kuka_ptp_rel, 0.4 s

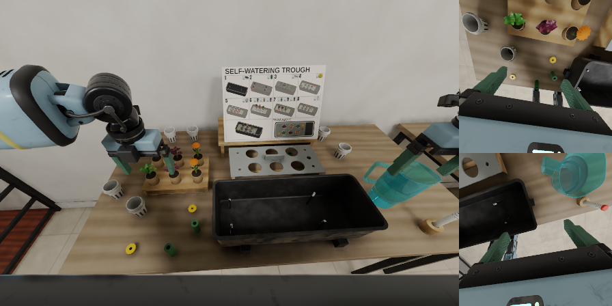R joints 0 113 15 112 110 -80 26, 381 -449 1100, 0 0 -100, 0 -100 0, 110. L joints 116 49 -97 115 -83 88 -114, 422 217 1053, 0 0 -100, 0 -100 0, 110. Torso joints 484. Base. Head 0 46. Camera 137 -1 1408, 70 0 -72, 0 -100 0

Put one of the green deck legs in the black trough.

R: PTP_REL {A1 0.05, A2 -0.05, A3 -0.04, A4 0.00, A5 -0.03, A6 -0.03, A7 -0.03}
L: PTP_REL {A1 0.01, A2 -0.03, A3 0.00, A4 0.02, A5 0.00, A6 0.01, A7 0.05}
SET_base({forward 48.0, left -44.9, turn_left 2.26})
